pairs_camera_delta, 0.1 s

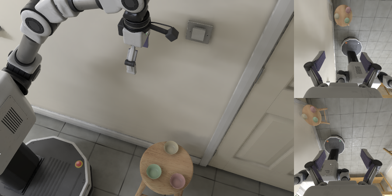R -185 280 503, 0 55 84, -32 79 -52, 96. L -25 -114 761, 0 54 84, -32 79 -52, 96. Camera 1844, 0 -55 -84

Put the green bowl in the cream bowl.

R: position x=-2 y=+12 z=+19 rotation rx=+0.0 ry=+0.1 rz=-0.1 | L: position x=-1 y=+13 z=+19 rotation rx=+0.0 ry=+0.1 rz=-0.1
